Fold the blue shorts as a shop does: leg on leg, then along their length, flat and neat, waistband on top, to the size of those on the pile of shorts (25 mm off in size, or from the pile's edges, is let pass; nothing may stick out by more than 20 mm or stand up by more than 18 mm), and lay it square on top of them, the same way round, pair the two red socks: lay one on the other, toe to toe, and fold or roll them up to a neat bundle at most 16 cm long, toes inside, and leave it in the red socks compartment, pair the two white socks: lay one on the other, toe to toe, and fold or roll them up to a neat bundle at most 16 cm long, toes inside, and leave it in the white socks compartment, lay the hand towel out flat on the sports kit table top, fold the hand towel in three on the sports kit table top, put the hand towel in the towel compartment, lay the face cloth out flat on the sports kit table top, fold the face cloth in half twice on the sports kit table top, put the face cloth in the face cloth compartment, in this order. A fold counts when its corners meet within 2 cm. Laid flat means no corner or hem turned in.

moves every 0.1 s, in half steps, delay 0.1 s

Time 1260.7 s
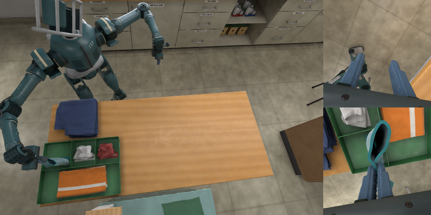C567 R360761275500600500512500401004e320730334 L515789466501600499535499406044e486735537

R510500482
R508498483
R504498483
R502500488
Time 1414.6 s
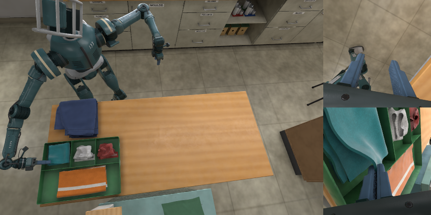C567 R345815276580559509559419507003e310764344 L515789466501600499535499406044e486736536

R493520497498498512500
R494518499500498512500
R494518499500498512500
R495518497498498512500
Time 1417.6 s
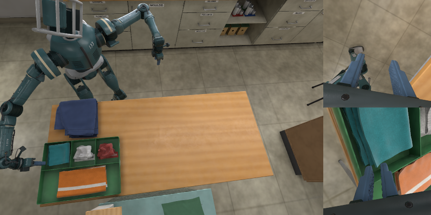C567 R335814274550586506585449511014e303757345 L515789466501600499535499406044e486736536

R497486494496500529500
R499488496496500529500
R500490498496502529500
R500492498496500529500
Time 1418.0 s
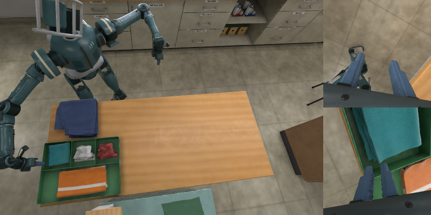C567 R335811273531595504594469512014e302753345 L515789466501600499535499406044e486736536

R500494500496500525500
R502494500497500523500
R502496498499500518500
R504498497498500514500
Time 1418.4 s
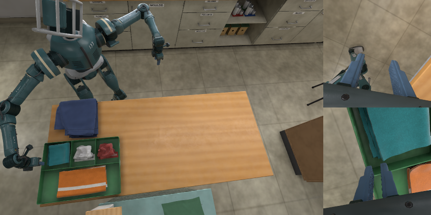C567 R334810273515599501598485512014e302752344 L515789466501600499535499406044e486736536

hold
hold
hold
R506506501501500494486
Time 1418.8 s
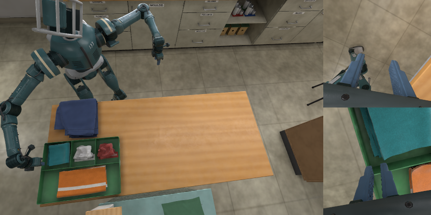C567 R335810273508600500599492512014e304752343 L515789466501600499535499406044e486736536

R512512502502500488500
R517520504504498483500
R519524505503496479500
R521524503503496477500
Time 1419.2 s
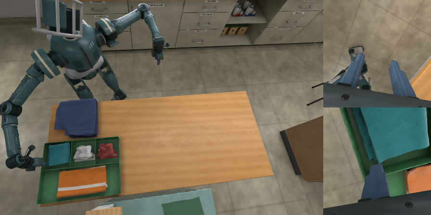C567 R338813273518598502598482513000e304753344 L515789466501600499535499406044e486736536

R518524501505498477500
R516518502503498481500
R512512500502498488500
R506506501501500494500
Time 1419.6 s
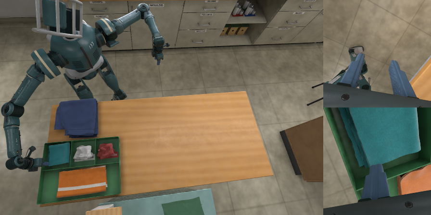C567 R341817274532595505594468514000e305756344 L515789466501600499535499406044e486736536

R502502500
hold
hold
R502502500
R502506500500498498500
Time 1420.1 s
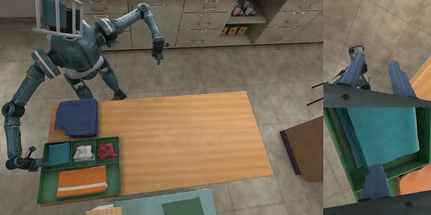C567 R342818274533594505593466514000e306757344 L515789466501600499535499406044e486736536

R502508498499498496500
R499510496
R499510496500498498500
R497510496500498498500
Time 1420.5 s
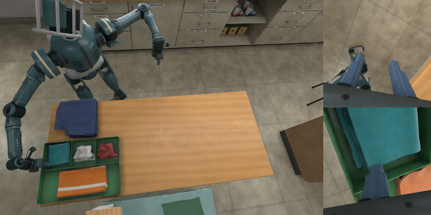C567 R342820273535593506592464515000e307758344 L515789466501600499535499406044e486736536

R495508497499498496500
R495508497
R494508499
R492508501
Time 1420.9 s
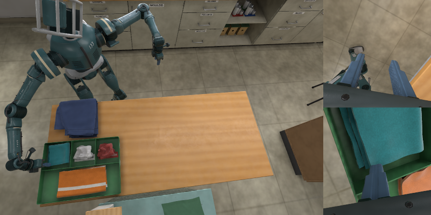C567 R341821272537593506591462516000e308759343 L515789466501600499535499406044e486736536

R492508501
R494508501
R496510501
R496512499
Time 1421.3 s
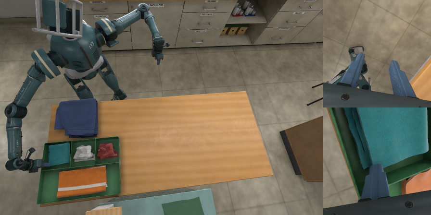C567 R340823273537593506591463516000e308759343 L515789466501600499535499406044e486736536

R498512498
R500508500
R500506500
R498506500
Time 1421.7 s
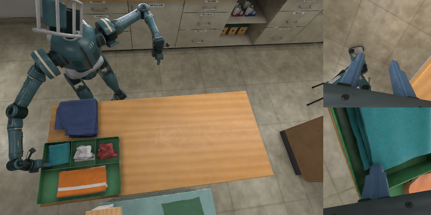C567 R339825273537593506591462516000e309760343 L515789466501600499535499406044e486736536

hold
hold
hold
R502504500
R504510499
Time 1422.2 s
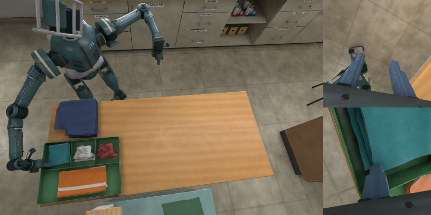C567 R339826273537593506591462516000e309760343 L515789466501600499535499406044e486736536

R504512501
R506514501
R506514501
hold
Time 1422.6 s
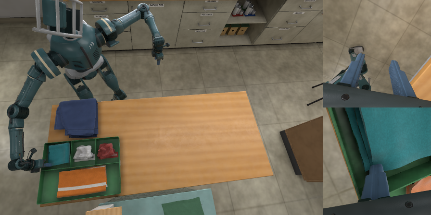C567 R340827273537593506591462516000e310761343 L515789466501600499535499406044e486736536

R502514502
R504516501
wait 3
R504518501
hold
hold
R500504500
hold
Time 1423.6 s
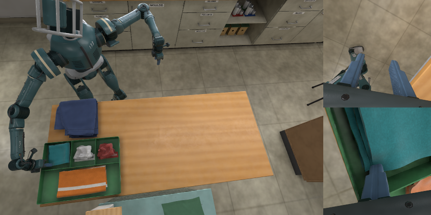C567 R340827273537593506591462516000e310761343 L515789466501600499535499406044e486736536

R500498500501500504500
R498486500501502504500
R496478499501502504500
R496474499499502506500
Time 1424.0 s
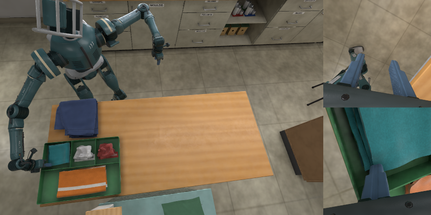C567 R340826273536593506592464516000e309760343 L515789466501600499535499406044e486736536

R497474496498504510500
R495476497498504514500
R495476495498502514500
R495476491498502516500
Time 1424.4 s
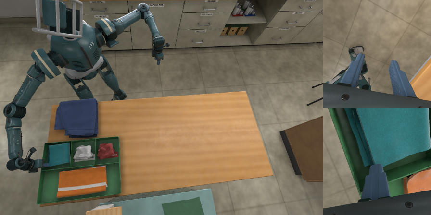C567 R339821272529596504595471514000e307758343 L515789466501600499535499406044e486736536

R496478488498502516500
R496478486498502516500
R497482490498502512500
R497488492497502508500
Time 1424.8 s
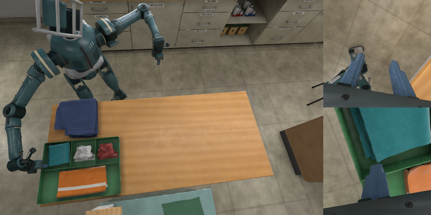C567 R338816270518598503598482513000e309755341 L515789466501600499535499406044e486736536

R497494496
R500498498500500502500
hold
hold
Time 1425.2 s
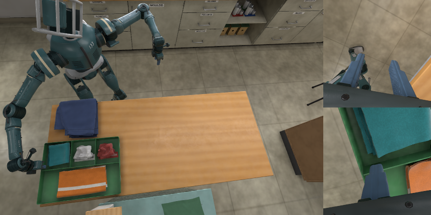C567 R338814269513599502598486512000e310755341 L515789466501600499535499406044e486736536

R505502503500500502533
R507502507
R511504508498498502500
R511504506499498504500
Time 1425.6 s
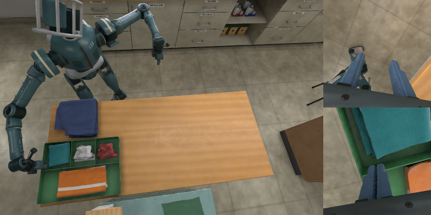C567 R339814269512599502598487512008e310755341 L515789466501600499535499406044e486736536

R511506508499498504500
R511506508499498504500
R511506506499498504500
R511506504499498504500
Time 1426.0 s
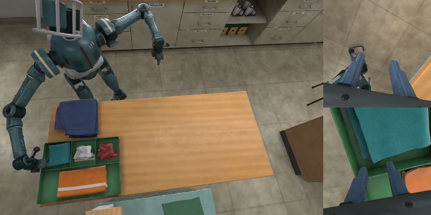C567 R341815271509600501599491514033e309755341 L515789466501600499535499406044e486736536

R511508506501498504500
R507508507501498504500
R507510505498498502500
R507512505498498502500
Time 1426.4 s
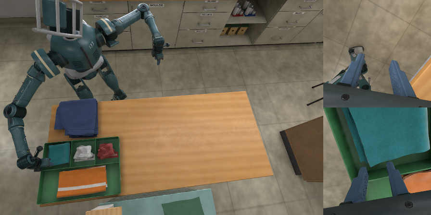C567 R343816272507600501599493515033e309756341 L515789466501600499535499406044e486736536

R507514505501498504500
R507516503501498504500
R504514501
R500514502498498502500
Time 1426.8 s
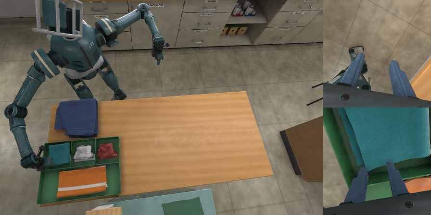C567 R345819273504600500598496517033e310757341 L515789466501600499535499406044e486736536

R496514501
R496512499
R496512499
R496514499
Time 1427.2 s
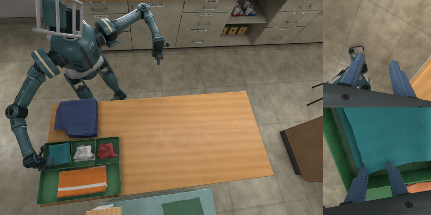C567 R344822273503600500598497518033e310758341 L515789466501600499535499406044e486736536

R496512499
R498510500
R500510500
R500510500
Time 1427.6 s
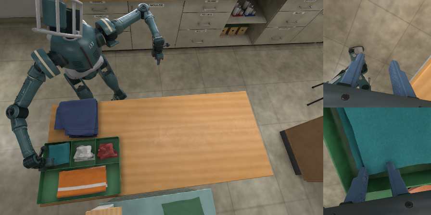C567 R343825273503600500598497518033e311759342 L515789466501600499535499406044e486736536

hold
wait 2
R500502500
R500504500
R500506500
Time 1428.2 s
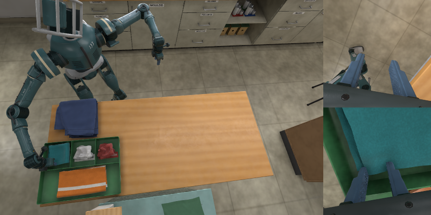C567 R343826273503600500598497518033e311759342 L515789466501600499535499406044e486736536

R500506500
R500506500
R500506500
R500506500
hold
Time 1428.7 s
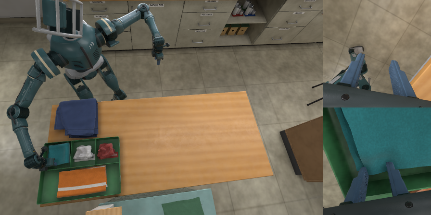C567 R343827273503600500598497518033e311759342 L515789466501600499535499406044e486736536

hold
hold
R500506500
R500508500
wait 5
R500508500500500500490
hold
hold
hold
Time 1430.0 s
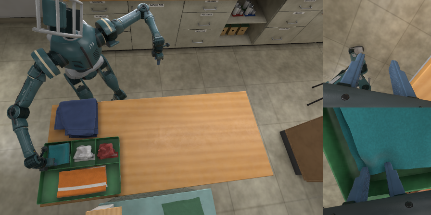C567 R344827273503600499598497518024e311760341 L515789466501600499535499406044e486736536

hold
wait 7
R500500500502500500505
R500496500
R500492500
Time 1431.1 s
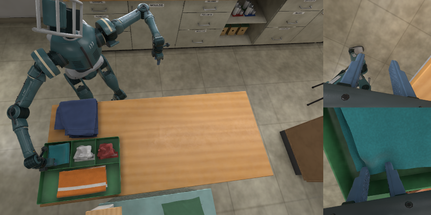C567 R344826273503600500598497518029e312759341 L515789466501600499535499406044e486736536

R500484500502498500500
R500480500502498498500
R500480500501500496500
R498484500501500494500
